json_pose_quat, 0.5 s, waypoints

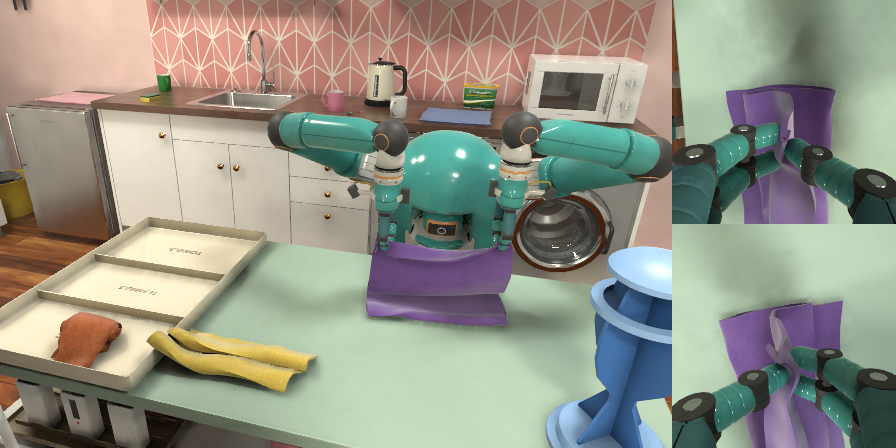R 490 -101 935, -2 0 -100, -100 -6 2, 0, tips 0 -6 141, 12 13 145, -12 11 145. L 466 140 961, -2 0 -100, 100 4 -2, 1, tips 0 9 143, 12 -9 145, -12 -9 145. Base. Camera 1436 46 1408, -88 -24 -41, -27 96 1
{"right": {"position": [0.490, -0.101, 0.935], "rotation": [0.007, 0.727, -0.686, -0.007], "gripper": 0.000, "thumb": [0.000, -0.006, 0.141], "index": [0.012, 0.013, 0.145], "middle": [-0.012, 0.011, 0.145]}, "left": {"position": [0.466, 0.140, 0.961], "rotation": [0.006, -0.691, -0.722, 0.007], "gripper": 0.001, "thumb": [0.000, 0.009, 0.143], "index": [0.012, -0.009, 0.145], "middle": [-0.012, -0.009, 0.145]}, "base": [0.000, 0.000, 0.000]}

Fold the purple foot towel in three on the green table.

{"right": {"position": [0.428, -0.105, 0.942], "rotation": [0.007, 0.730, -0.683, -0.007], "thumb": [0.000, 0.009, 0.133], "index": [0.012, -0.005, 0.138], "middle": [-0.012, -0.006, 0.137]}, "left": {"position": [0.405, 0.138, 0.969], "rotation": [0.011, -0.686, -0.728, 0.010], "gripper": 0.000, "thumb": [0.000, -0.011, 0.132], "index": [0.012, 0.006, 0.138], "middle": [-0.012, 0.007, 0.138]}}
